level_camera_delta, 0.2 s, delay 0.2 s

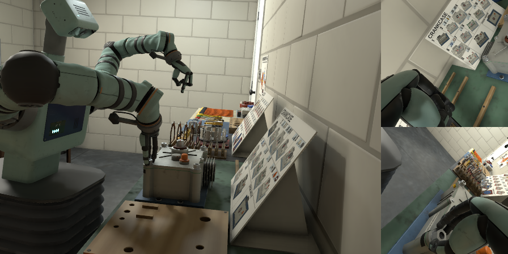R -101 265 902, 0 100 0, 15 0 99, 19, tips 12 24 104, 18 55 105, 3 55 105. L -25 100 1289, 0 100 0, -89 0 46, 0, tips 18 -37 67, 14 -40 105, 5 -37 62. Camera 1241, 1 18 98, 100 -6 0

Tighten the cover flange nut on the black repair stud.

R500500500499549500481t500506500i500494500m500492500 L500500500t500500500i500499500m500500500
